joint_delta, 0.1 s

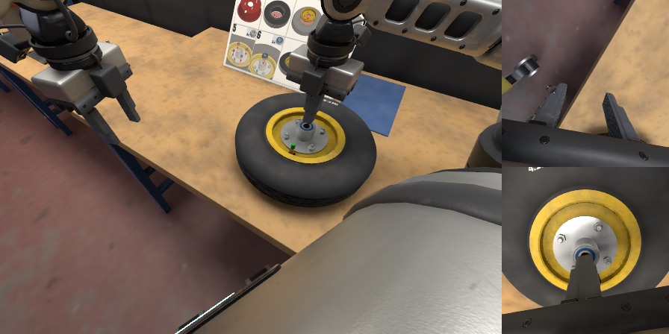R joints 67 80 -59 127 93 -99 116, 325 -322 127, 0 0 -100, -94 -34 0, 0. L joints 101 13 -95 81 -79 89 -71, 466 11 152, 0 0 -100, 65 -76 0, 50. Torso joints 351. Base. Head -32 54. Camera 102 -39 414, 50 -31 -81, -53 -85 0

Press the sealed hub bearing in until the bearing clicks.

R505498505499506492502500 L500500500500500500500500 B500500500
